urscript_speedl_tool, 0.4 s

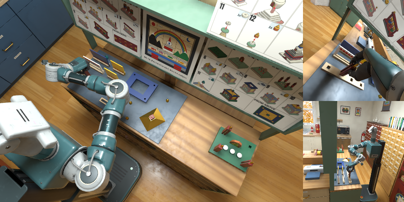R -422 905 581, 8 99 14, 53 -16 83, 15, tips 15 30 124, 24 60 125, 6 60 126, -10 40 61, -21 40 55. Base. Camera 1027, -4 92 39, 100 5 0

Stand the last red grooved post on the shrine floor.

speedl(in_tool([-0.060, 0.017, -0.061, 0.00, 0.00, 0.00]), a=5)
rq_move(255)
set_thumb([0.002, 0.002, -0.002])
set_index([0.000, 0.000, 0.000])
set_middle([-0.001, -0.005, -0.002])
set_ring([0.000, 0.002, -0.007])
set_little([-0.003, 0.003, -0.006])
set_base([0.000, 0.000, 0.000])
